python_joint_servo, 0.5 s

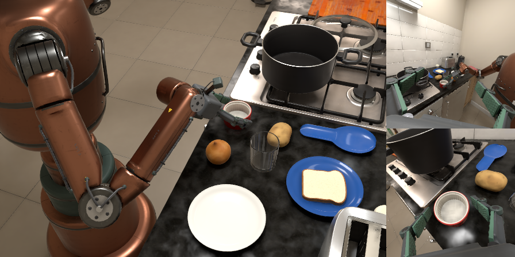R joints 1 45 6 128 -143 71 19, 538 -327 38, 76 6 -65, 9 -100 0, 114. L joints 38 37 0 94 -59 82 -60, 516 117 350, -4 -100 -8, -99 5 -15, 138. Torso joints 430. Camera 96 -1157 930, 23 66 -71, 92 -39 -6
right.servo_j([0.013, 0.793, 0.107, 2.234, -2.498, 1.234, 0.338])
right.gripper.move(0.114)
left.servo_j([0.670, 0.645, 0.000, 1.649, -1.036, 1.423, -1.051])
left.gripper.move(0.138)
torso.move(0.430)

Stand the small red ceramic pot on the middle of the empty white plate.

right.servo_j([0.009, 0.783, 0.092, 2.213, -2.514, 1.208, 0.329])
